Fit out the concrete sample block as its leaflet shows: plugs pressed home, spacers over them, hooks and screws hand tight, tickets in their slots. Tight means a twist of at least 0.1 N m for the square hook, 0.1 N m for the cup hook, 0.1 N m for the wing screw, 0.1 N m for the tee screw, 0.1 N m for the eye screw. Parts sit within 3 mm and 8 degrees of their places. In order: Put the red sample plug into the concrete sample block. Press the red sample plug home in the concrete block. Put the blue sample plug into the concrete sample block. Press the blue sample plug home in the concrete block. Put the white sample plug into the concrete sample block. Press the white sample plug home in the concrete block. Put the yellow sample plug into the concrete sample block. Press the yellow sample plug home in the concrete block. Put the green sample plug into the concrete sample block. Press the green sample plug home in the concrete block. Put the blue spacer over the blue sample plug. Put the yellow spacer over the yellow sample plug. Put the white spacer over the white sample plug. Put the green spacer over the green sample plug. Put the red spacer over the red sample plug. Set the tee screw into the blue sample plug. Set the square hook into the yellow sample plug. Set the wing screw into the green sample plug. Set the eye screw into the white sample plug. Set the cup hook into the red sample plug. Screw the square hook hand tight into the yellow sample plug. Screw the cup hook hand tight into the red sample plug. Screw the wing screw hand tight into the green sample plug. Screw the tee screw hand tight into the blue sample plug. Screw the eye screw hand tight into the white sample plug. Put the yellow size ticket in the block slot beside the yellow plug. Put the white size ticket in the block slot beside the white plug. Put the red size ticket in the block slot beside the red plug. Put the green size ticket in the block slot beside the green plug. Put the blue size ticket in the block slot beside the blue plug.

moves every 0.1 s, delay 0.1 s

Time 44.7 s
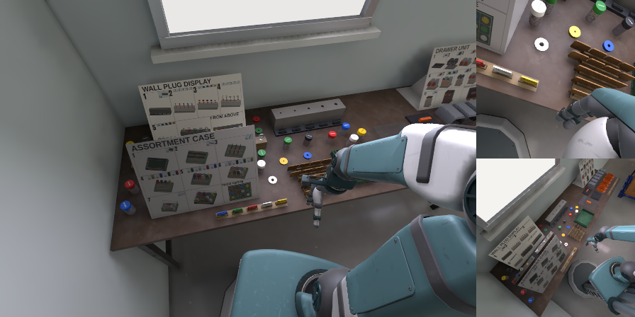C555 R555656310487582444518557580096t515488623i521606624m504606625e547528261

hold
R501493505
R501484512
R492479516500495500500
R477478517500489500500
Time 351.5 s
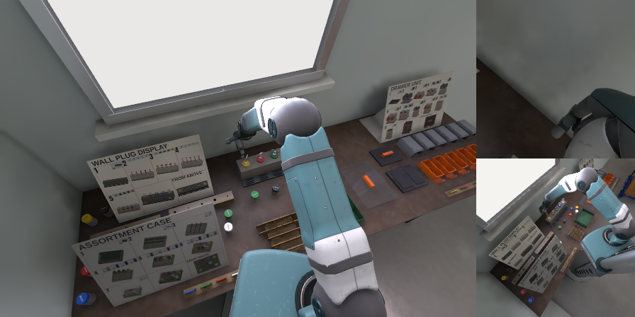C555 R501693400507597475475526593033t515514625i515580625m506543574e525574325

R516499504500503500500
R516500499500503500500
R515501494500502500500t499499499
R512501490t498499499
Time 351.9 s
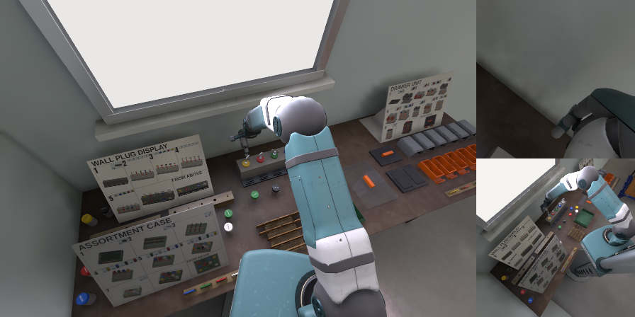C555 R507693400506597475478526594032t516514625i515580625m506543574e529573325

R508500486
R501500485
R496500486500499500500
R490500489500497500500
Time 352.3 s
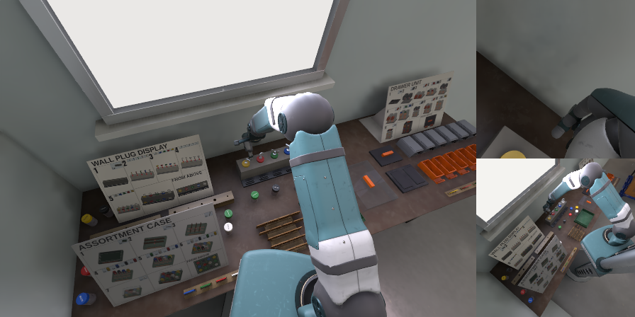C555 R509693394506597475479526594033t515513624i515580625m506543574e529569323

R486500492500497500500
R483501497500497500500
R483501503500497500500
R487501509t501500500
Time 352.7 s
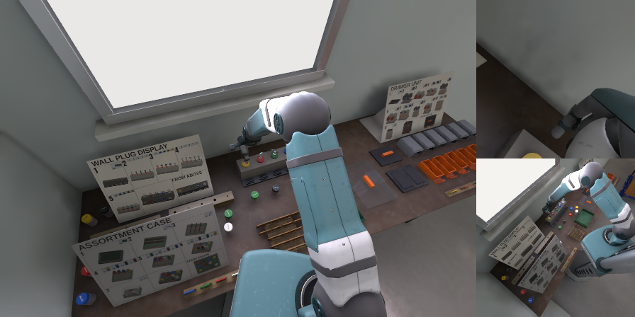C555 R503693392507597475474526593034t515513624i515580625m506543574e526570323

R491501512500499500500
R496500513500500500500
R501500514500501500500
R507501513500502500500
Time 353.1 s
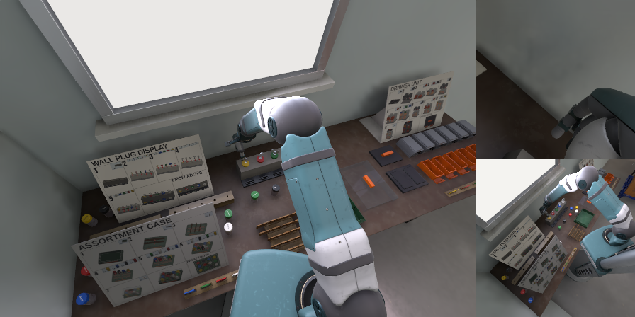C555 R500694397507597475473526593034t515513624i515580625m506543574e525574325

R511501510500503500500
R514500505500503500500
R516500501501503500500
R515500495
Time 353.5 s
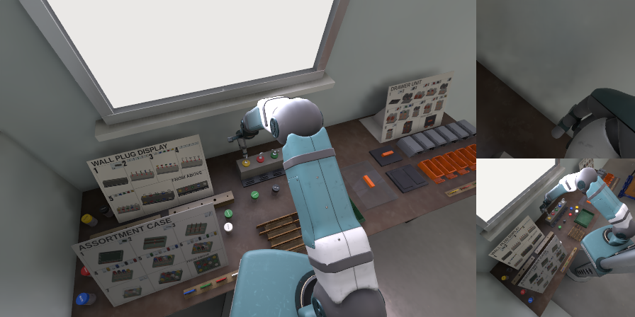C555 R505694401506597475477526594034t515513624i515580625m506543574e528574326

R513500490500502500500
R509499487
R503499485500500500500
R497500485500498500500
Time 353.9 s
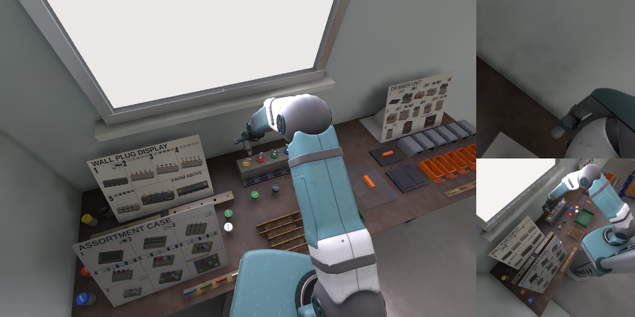C555 R509694396505597475479525594034t515513624i515580625m506543574e529570324

R492500487500497500500
R488500492500497500500
R486501496499497500500
R485501501499497500500
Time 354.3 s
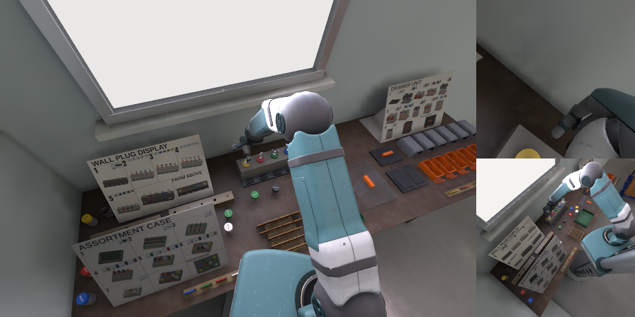C555 R505694392506597476476525594034t515513624i515580625m506543574e527569323

R485501506500498500500
R489500511
R493500514
R499500515
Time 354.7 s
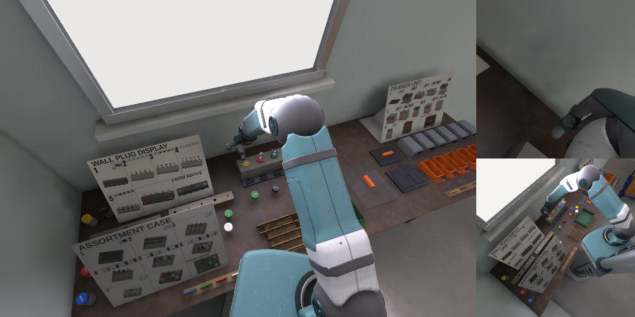C555 R500694395507597475473526593034t515513624i515580625m506543574e525572324

R504501514500501500500
R510501511500503500500
R514501508500503500500
R516500502500503500500
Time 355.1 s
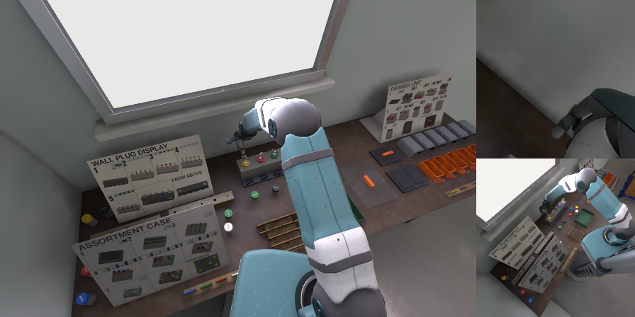C555 R503695400507597475476526593034t515513624i515580625m506543574e526575326

R516499496500503500500
R514500491
R511501489501501500500
R506501487
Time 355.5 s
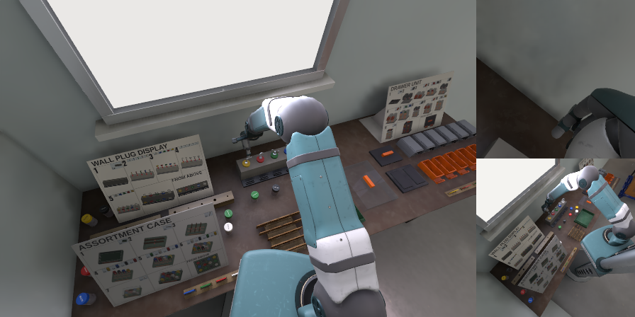C555 R509695398506597475479526594034t515513624i515580625m506543574e529572325

R500500486500499500500
R494500486499498500500
R489500489499497500500
R485500494500497500500
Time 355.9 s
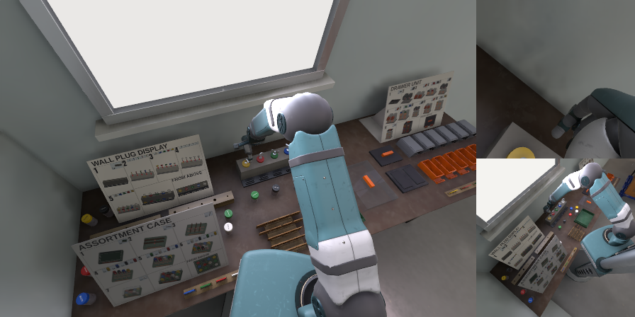C555 R508695392506597475477526594034t515513624i515580625m506543574e528570323

R483501499500497500500
R484500504500497500500
R487499509
R492499512
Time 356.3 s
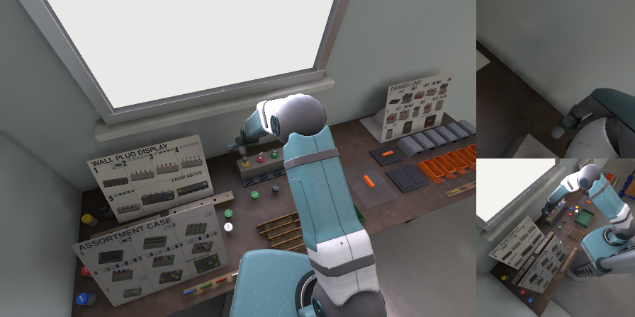C555 R501695393507597475473526593034t515513624i515580625m506543574e525571323

R497500514
R503500514500501500500
R508500513500502500500
R508500509500502500500
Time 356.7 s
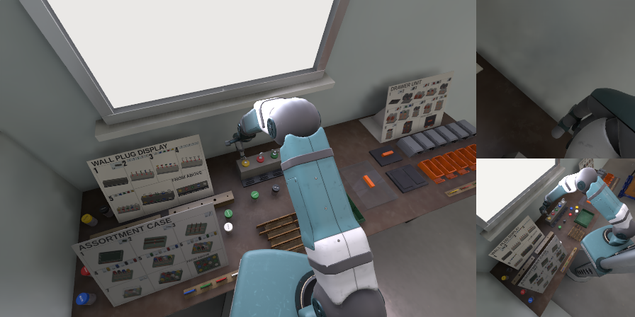C555 R501695399507597475474526593034t515513624i515580625m506543574e525575325

R507500504500502500500
R506500502
hold
R498500500
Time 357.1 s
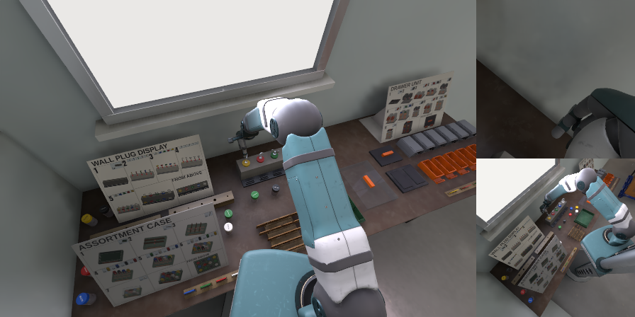C555 R504695401506597475476526594034t516513624i515580625m506543574e526576326

R494502498500499500500
R493507493500498500500
R495511490
R497512492
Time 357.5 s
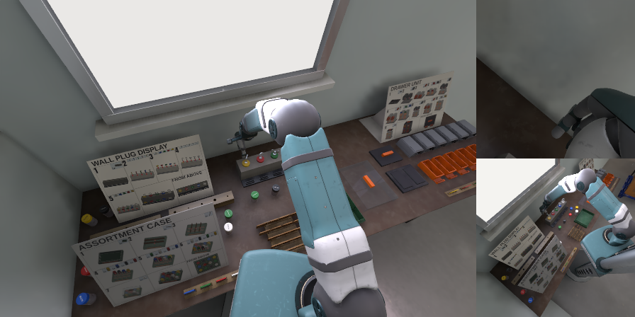C555 R501697399507597475475526593034t516513624i515580625m506543574e525576326

R499511495
R500509498
R500506500
R501504500
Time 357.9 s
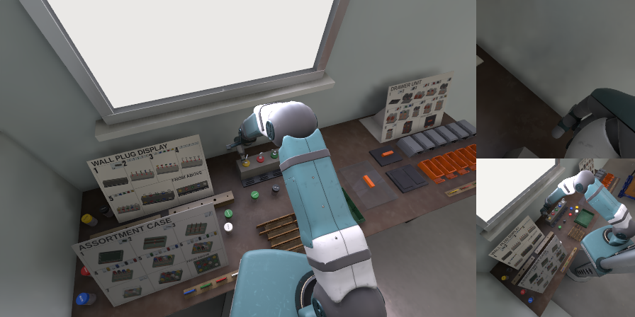C555 R501701397507597475474526593035t516512624i515580625m506543574e524578327

R501504500
R501505499t499502501
Rt499503501
Rt498504501
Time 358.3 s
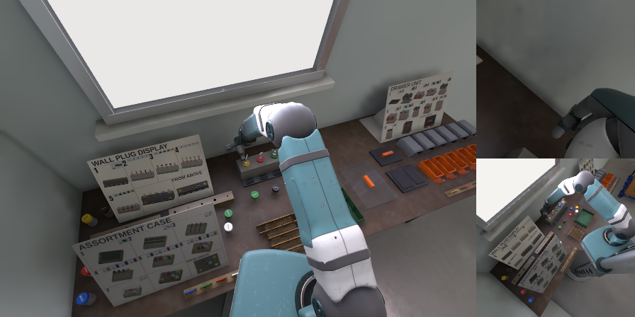C555 R501701398507596474475527593035t516511625i515580625m506543574e525579327

Rt498504500
R501504498
R501501498t498504500
R500497498t498504500
R500488500
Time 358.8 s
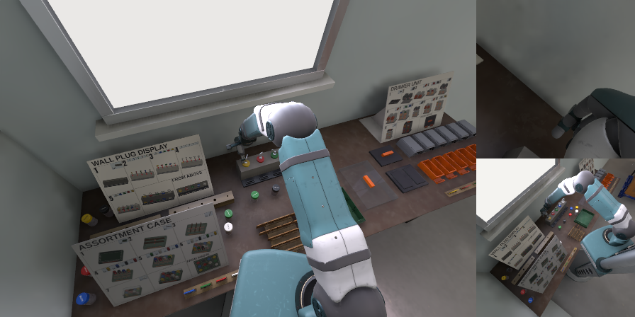C555 R501701397507596474475527593032t515514625i515580625m506543574e525578327

R499480500502499500500t498502499
R501477497504496499500t500499499
R503477493506492498500t501498500
R507483487511488497500
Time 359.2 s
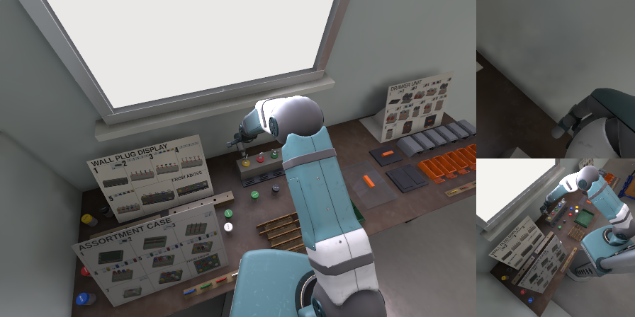C555 R502691396509598480469522593032t514515624i515580625m506543574e526569322

R510489481515485496500t501498500
R511493480515484495500
R510494482514486494500
R508497486511489495500
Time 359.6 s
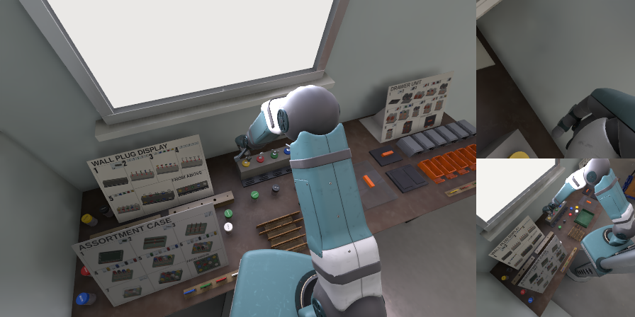C555 R506688389518598506450504586033t515513624i515580625m506543574e527560316

R506499490508493496500
R503499495504497498500
hold
R500500500500500500500
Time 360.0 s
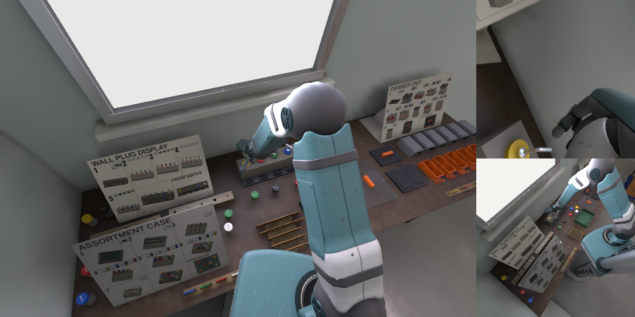C555 R508687386521597515444500583034t515513624i515580625m506543574e528558315

hold
R500501501499501500500
R498501505496504502500
R494502511492507504500
R491504517487511505500
R489506520484515506500
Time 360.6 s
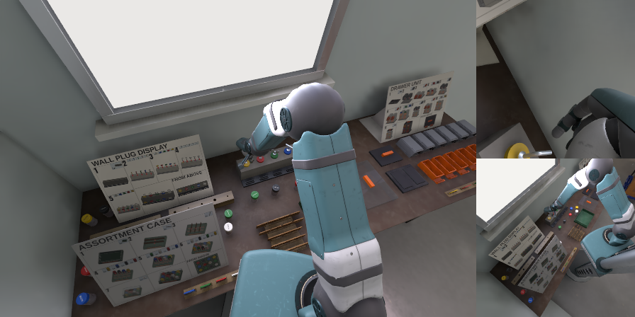C555 R506688389518598504451505587034t515513624i515580625m506543574e527562318

R489505521484517506500
R490506519485516504500
R494513513490511503500
R498522507495507501500
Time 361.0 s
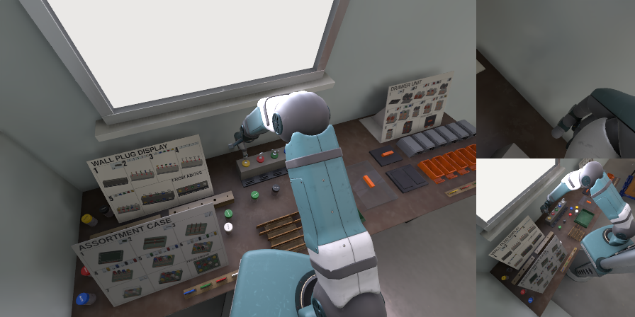C555 R501691397509597478471523593034t515513624i515580625m506543574e525571324

R500524504
R501522502
R501515500
R501508499500500500500
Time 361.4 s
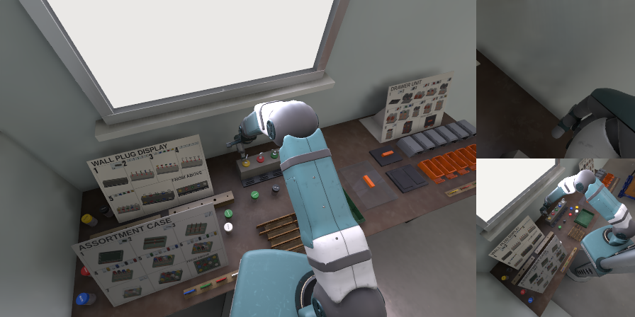C555 R501701398507597475474526593034t515513624i515580625m506543574e525579327

R501505499
R501506499
Rt500502501
R501506498
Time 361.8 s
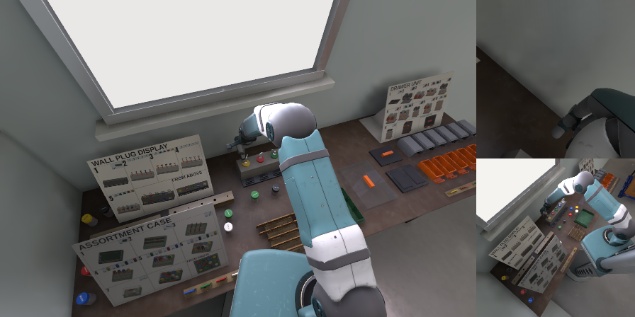C555 R501701399507596474475527593035t516511624i515580625m506543574e525579328

Rt499503501
hold
R500505497t499503500
R499499498t499504500
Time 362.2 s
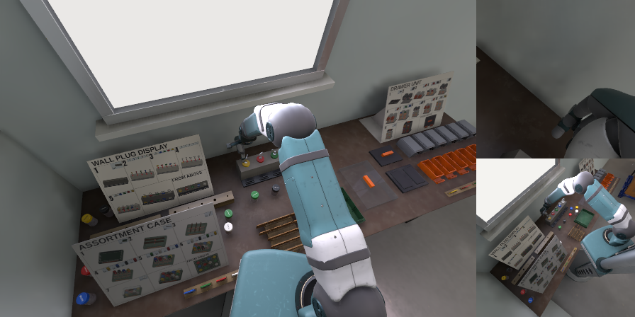C555 R501701399507596474475527593035t516512625i515580625m506543574e525579328

R498491499
R497481502
R498476503t500499500
R502485505
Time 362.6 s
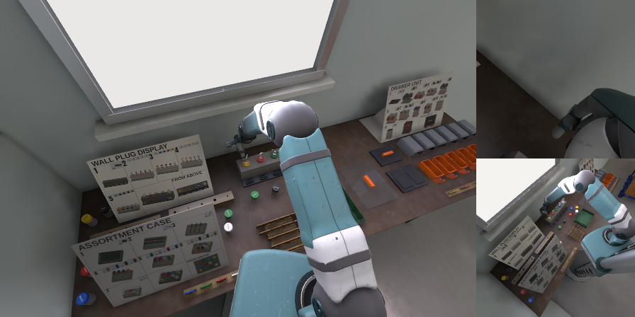C555 R501696399507597475475526593031t515515625i515580625m506543574e525575325

R506495507500501500500
R510500506500502500500
R514499504500503500500
R516499499500503500500
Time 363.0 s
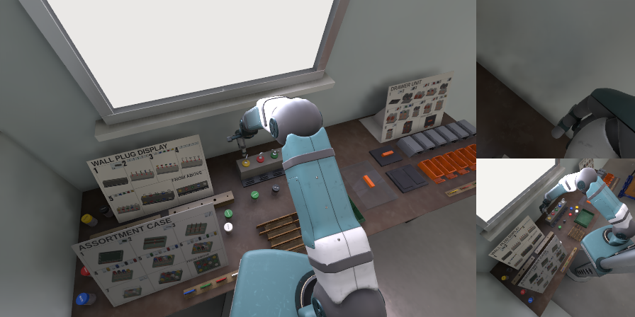C555 R504693401506597475476526594033t515514625i515580625m506543574e527575326

R515500495500502500500t499499499
R512501491
R508501487500501500500
R502500485500500500500t499498500
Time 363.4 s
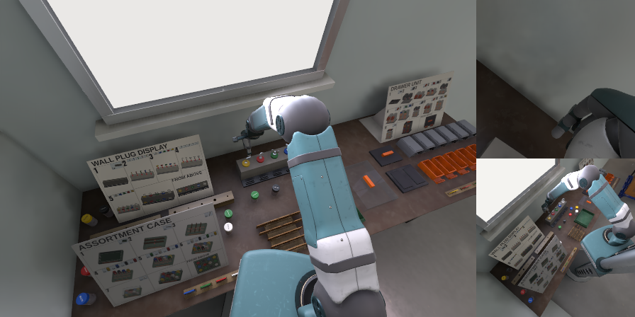C555 R509693398506597475479526594032t516515624i515580625m506543574e529572324

R497499484500498500500t499497500
R490500487500497500500
R485501490500497500500
R483501496500497500500t501497501
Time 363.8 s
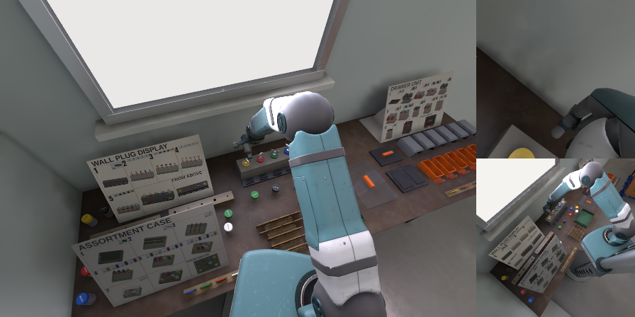C555 R507693393506597475477526594033t513514624i515580625m506543574e527569323

R483501501500497500500t502498501
R486501507
R489501512500499500500t503502500
R494501515500500500500t503503500
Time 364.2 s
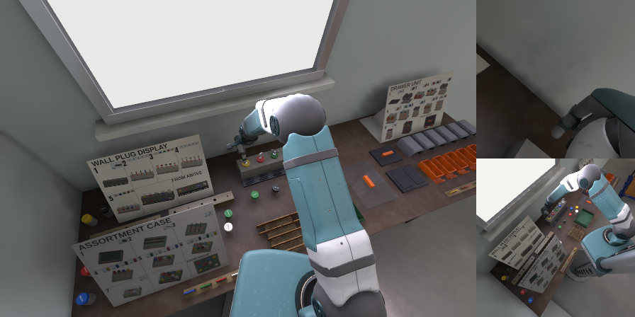C555 R500694394507597475473526593037t514509625i515580625m506543574e524572324

R499501515500501500500t502504500
R506500514500502500500t501504500
R511501511500503500500t500504500
R514501506501503500500t499504500
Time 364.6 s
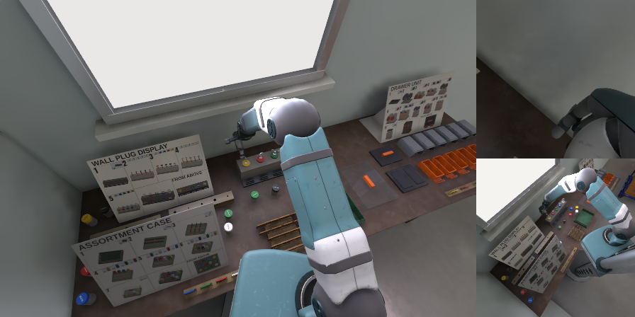C555 R501694400507596474475526593035t517512625i515580625m506543574e526575326

R516500502501503500500
R516500497t498502499
R514500492500502500500t497500499
R511499488
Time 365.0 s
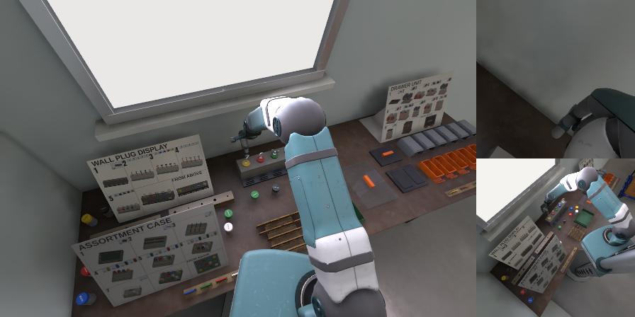C555 R507694400506597475478526594030t517517624i515580625m506543574e529573325

R507499485t497497500
R500500485500499500500t497496500
R493501486499498500500t498495501
R487500490499497500500
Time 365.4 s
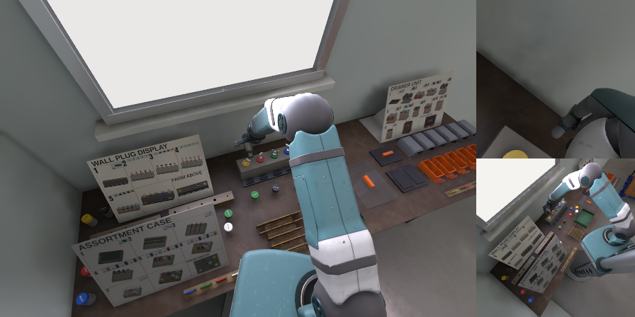C555 R509694394505597475479525594031t513516624i515580625m506543574e528570323

R484500493500496500500t501496501
R484500498500497500500t502497500
R485500503500498500500t503499500
R488500509500498500500t504500500
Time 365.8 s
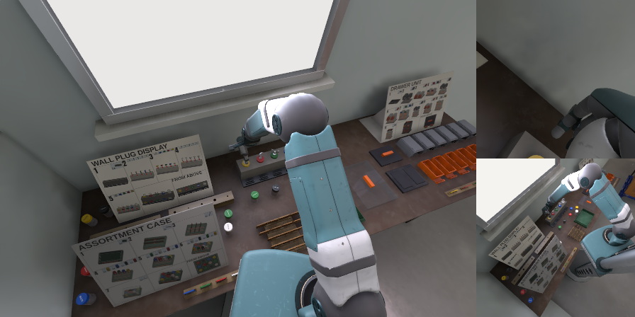C555 R503694392507597475474526593036t512511624i515580625m506543574e525571323

R492500513t504502500
R498501515500501500500
R502501515t502504500
R508500514500502500500t500504500
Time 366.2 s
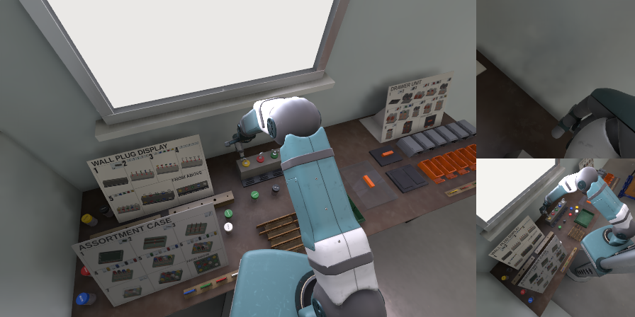C555 R500695398507597475474526593037t517510625i515580625m506543574e525575325

R512500510500503500500t499504500
R511500506
R508500502501501500500t498503499
R506500500501501500500
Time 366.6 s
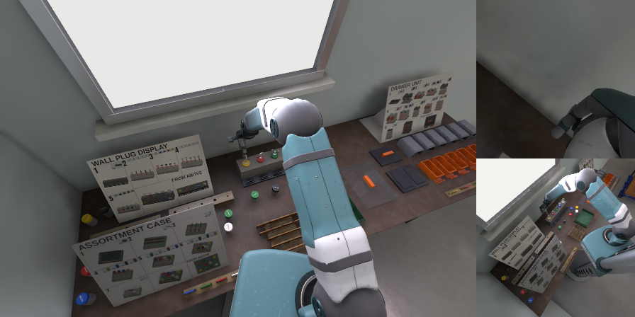C555 R504695401506597475477526594033t518514625i515580625m506543574e527576326

Rt497501500
R499502500t496499500
R494504499500499500500
R491508496500498500500t497498500
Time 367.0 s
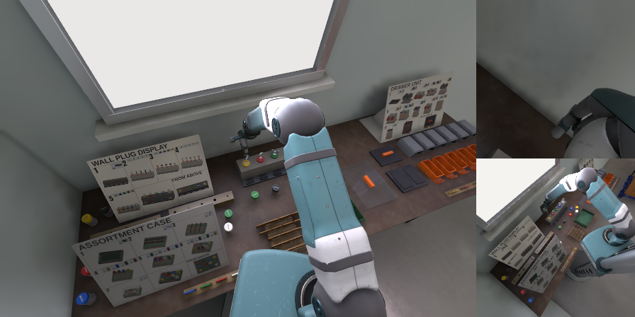C555 R505695401506597475477526594031t515515624i515580625m506543574e527576326

R490510492500498500500t500498500
R494511493
R499511496500499500500t501499500
R501509498
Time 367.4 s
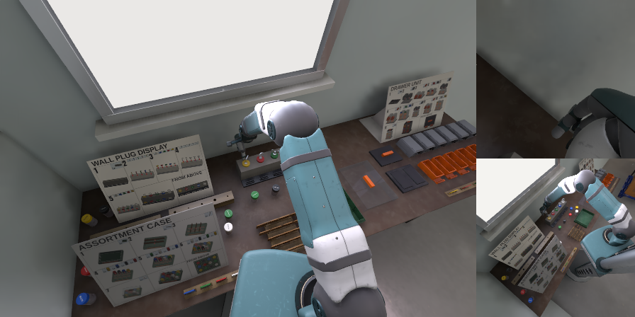C555 R502700399506597475475526593033t514513624i515580625m506543574e525578327

R500506499
R500504500
R501506499
R501506499
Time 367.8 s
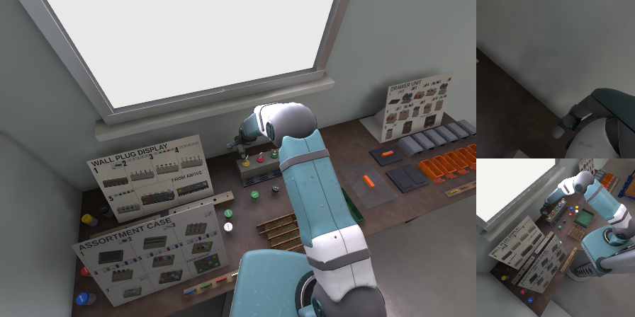C555 R502701399507597475475526593035t514512624i515580625m506543574e525579328

Rt501502501
R501503498
R501498498t501503501
R500489499
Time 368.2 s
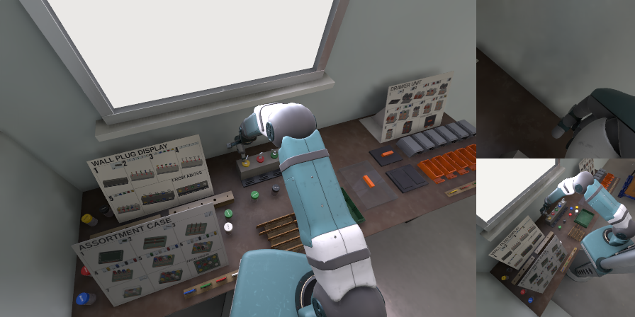C555 R502701399507596474475526593034t515513625i515580625m506543574e525579327

R500480500t501501500
R503475495504500501500
R507476488508500502500t500499500
R513481480512500502500
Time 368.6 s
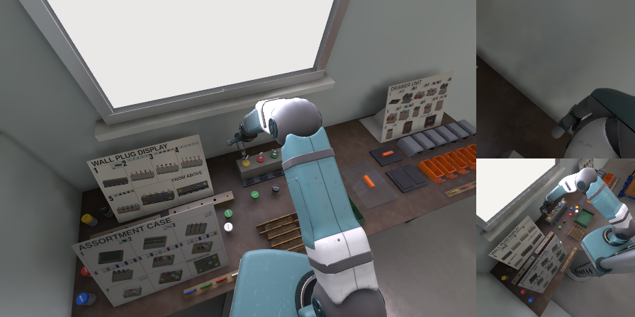C555 R502693397506598479474522594032t516514625i515580625m506543574e527569322

R517486476514500503500
R515490478513500502500
R510494483509500502500
R504498491505500501500
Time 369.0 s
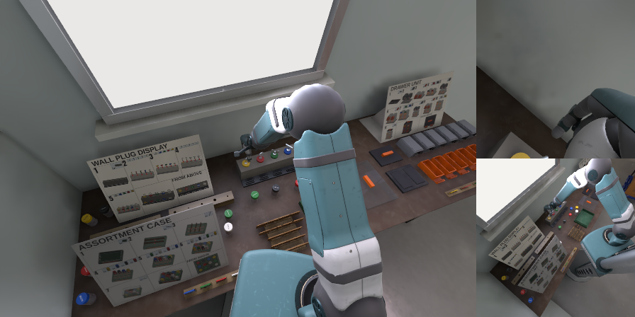C555 R508687389502600498474502596033t515514625i515580625m506543574e530559316

R501500497
hold
hold
R499501503501495496500t500506499i500494500
